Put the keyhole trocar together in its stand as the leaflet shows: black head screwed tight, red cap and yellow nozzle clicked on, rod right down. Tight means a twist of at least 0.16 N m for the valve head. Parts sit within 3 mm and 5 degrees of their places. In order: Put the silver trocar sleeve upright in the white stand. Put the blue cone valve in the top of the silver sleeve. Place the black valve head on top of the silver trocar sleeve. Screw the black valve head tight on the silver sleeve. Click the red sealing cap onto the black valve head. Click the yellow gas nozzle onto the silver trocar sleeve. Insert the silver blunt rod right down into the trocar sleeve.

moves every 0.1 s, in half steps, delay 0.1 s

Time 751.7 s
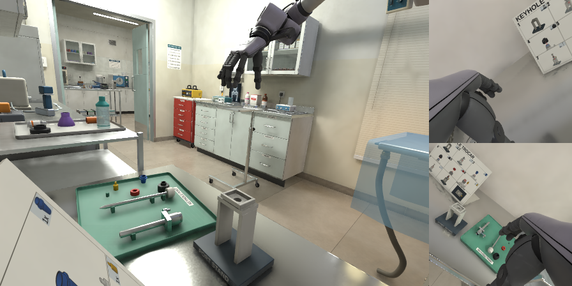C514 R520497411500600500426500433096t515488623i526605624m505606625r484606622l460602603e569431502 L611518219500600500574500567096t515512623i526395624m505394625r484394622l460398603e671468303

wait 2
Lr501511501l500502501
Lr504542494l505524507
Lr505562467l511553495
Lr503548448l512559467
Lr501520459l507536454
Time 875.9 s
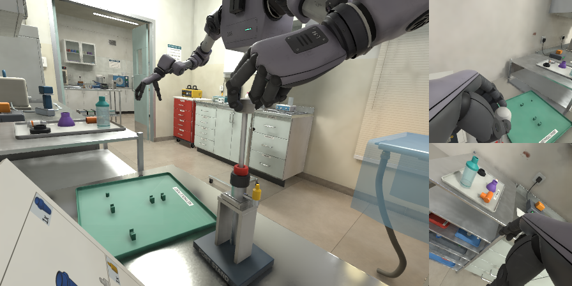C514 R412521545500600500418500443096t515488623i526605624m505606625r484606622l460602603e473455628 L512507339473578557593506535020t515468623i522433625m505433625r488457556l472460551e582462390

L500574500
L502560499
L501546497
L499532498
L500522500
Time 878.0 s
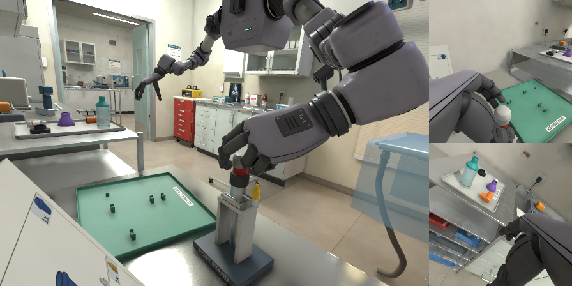C514 R412521545500600500418500443096t515488623i526605624m505606625r484606622l460602603e473455628 L512529339473578557593506535046t516482624i523422625m505421625r489459561l473462556e568468391

L500498500m500502500r500500503l500500502
L499484498i500501500
L498468494t500500501
L503456484
L510450475
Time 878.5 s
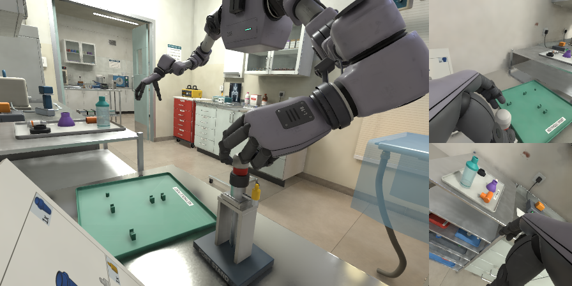C514 R412521545500600500418500443096t515488623i526605624m505606625r484606622l460602603e473455628 L512525338474578557593506535045t515483624i523423625m505423625r489460566l473462559e570467391

L517442464
L520438461
L517448464
L512468474
L506484487
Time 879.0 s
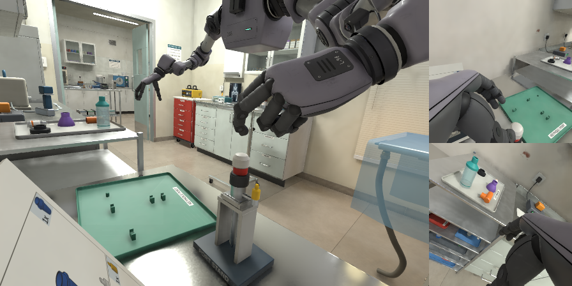C514 R412521545500600500418500443096t515488623i526605624m505606625r484606622l460602603e473455628 L516510329473578557593506536045t515483625i523423625m505423625r489460566l473462559e565457385

hold
hold
hold
hold
hold
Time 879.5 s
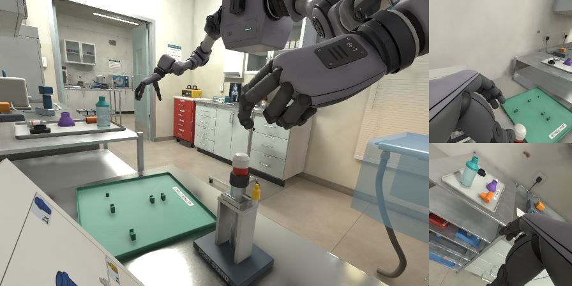C514 R412521545500600500418500443096t515488623i526605624m505606625r484606622l460602603e473455628 L517509328473578557593506535045t515483625i523423625m505423625r489460566l473462559e564456384

hold
hold
hold
hold
hold
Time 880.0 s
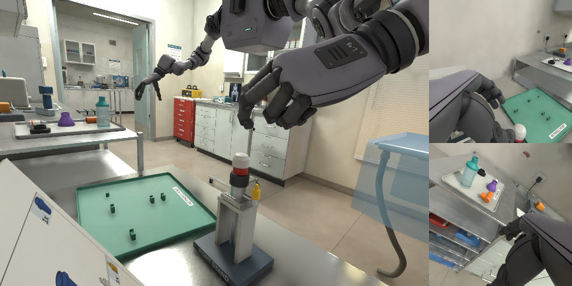C514 R412521545500600500418500443096t515488623i526605624m505606625r484606622l460602603e473455628 L517509328473578557593506535045t515483625i523423625m505423625r489460566l473462559e564456384

done
